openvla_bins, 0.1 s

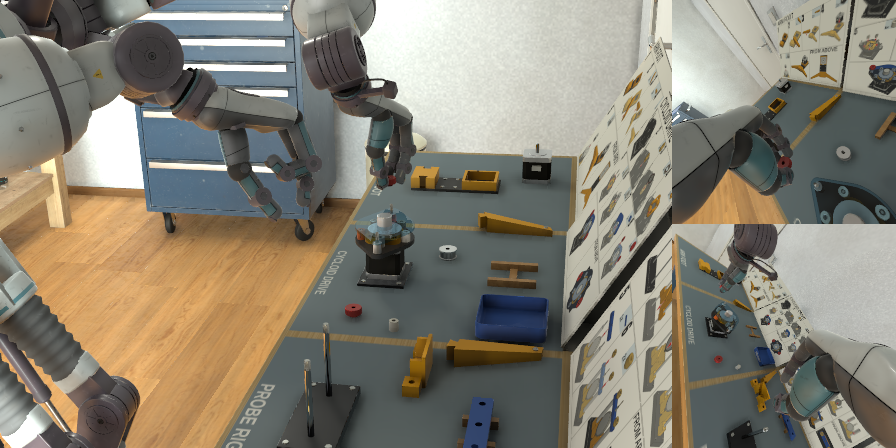R -62 -31 1257, 33 92 22, 85 -39 36, 10, tips 21 36 153, 24 79 155, 9 55 93. L 88 -83 1687, 3 93 38, -56 33 -76, 15, tips 21 -41 152, 34 -75 154, 9 -76 154. Base. Camera 691, -4 -93 -37

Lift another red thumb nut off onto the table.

128 128 128 128 128 128 23 128 128 128 128 128 128 128 128 128 128 134 139 129 155 139 0 128 128 128 128 128 128 128 128 128 128 128 128
